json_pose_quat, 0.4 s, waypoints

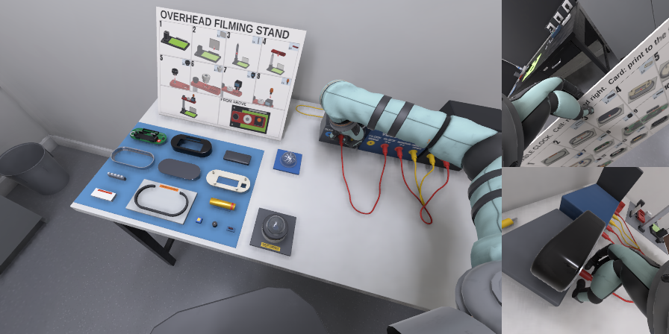R 510 -410 830, 27 2 -96, -48 -86 -16, 12, tips 13 21 90, 14 56 91, 6 36 57. L -127 631 768, 0 -1 -100, 0 -100 1, 0, tips 12 -38 104, 17 -48 105, 3 -48 105. Base. Head -14 46. Camera 154 -20 1319, 55 -17 -82, -24 -97 4
{"right": {"position": [0.510, -0.410, 0.830], "rotation": [0.047, -0.956, 0.260, -0.131], "gripper": 0.012, "thumb": [0.013, 0.021, 0.090], "index": [0.014, 0.056, 0.091], "middle": [0.006, 0.036, 0.057]}, "left": {"position": [-0.127, 0.631, 0.768], "rotation": [0.006, 1.000, -0.002, -0.002], "gripper": 0.000, "thumb": [0.012, -0.038, 0.104], "index": [0.017, -0.048, 0.105], "middle": [0.003, -0.048, 0.105]}, "base": [0.000, 0.000, 0.000], "head": [-0.250, 0.798]}

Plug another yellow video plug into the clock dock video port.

{"right": {"position": [0.498, -0.406, 0.847], "gripper": 0.011, "thumb": [0.014, 0.022, 0.090], "index": [0.014, 0.056, 0.092], "middle": [0.006, 0.036, 0.062]}, "left": {"thumb": [0.016, -0.063, 0.090], "index": [0.016, -0.030, 0.096], "middle": [0.004, -0.040, 0.101]}}
